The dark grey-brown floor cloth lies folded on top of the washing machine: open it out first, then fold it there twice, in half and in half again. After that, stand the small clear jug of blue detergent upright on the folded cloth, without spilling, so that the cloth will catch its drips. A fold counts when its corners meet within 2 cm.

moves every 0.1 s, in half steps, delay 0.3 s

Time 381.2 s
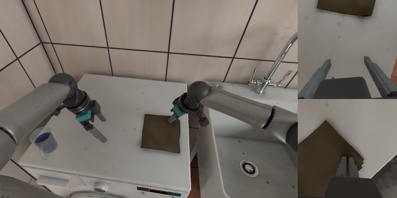C543 R524635358478593530580500560004e592579299 L460625337527596511522505403080e438557264

R503498512507534503500
R506500513508534502500
R507500512507534500500e487496499
R505498511506534501500
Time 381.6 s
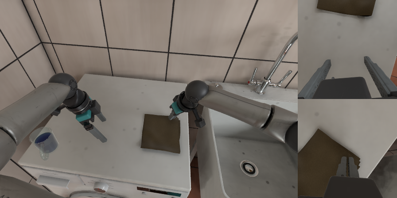C543 R524633360483591538591499542004e591578299 L460625337527596511522505403080e438557264

R506498513507534503500
R507500512508534502500
R506500510507532500500
R505502508506530501500
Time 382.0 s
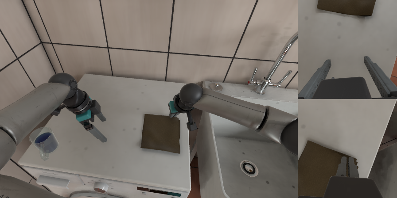C543 R526633363493589545598499518004e588578299 L460625337527596511522505403080e438557264

R505504508506526501500
R505510508503516501500
R503514508
R500510504
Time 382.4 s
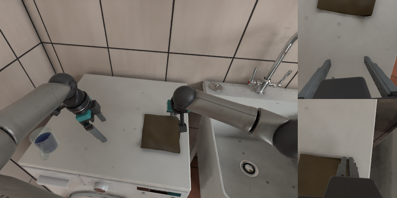C543 R527633365503586550600500494004e583578298 L460625337527596511522505403080e438557264

R498504501
hold
hold
hold
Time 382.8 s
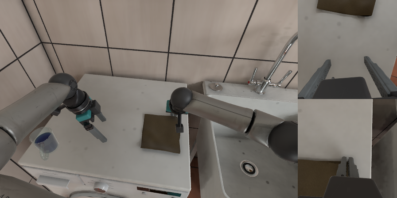C543 R527635366505586551599500490004e580579297 L460625337527596511522505403080e438557264

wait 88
R501504502
R501508502
R499510503
R498508501
hold
hold
